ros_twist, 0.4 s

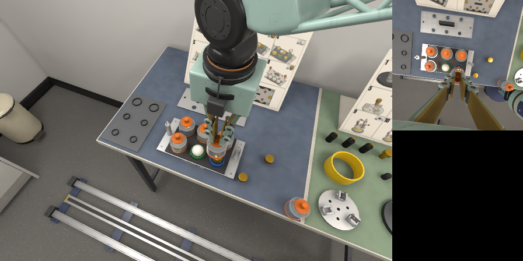R 767 -305 193, -2 1 -100, -100 0 2, 15. Base. Camera 713 -27 680, 20 -47 -86, -92 -39 0

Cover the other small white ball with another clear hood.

twist: {linear: {x: 0.134, y: -0.016, z: -0.072}, angular: {x: 0.00, y: 0.00, z: 0.00}}
gripper: {position: 0.009}
cmd_vel: {linear: {x: 0.000, y: 0.000}, angular: {z: 0.000}}
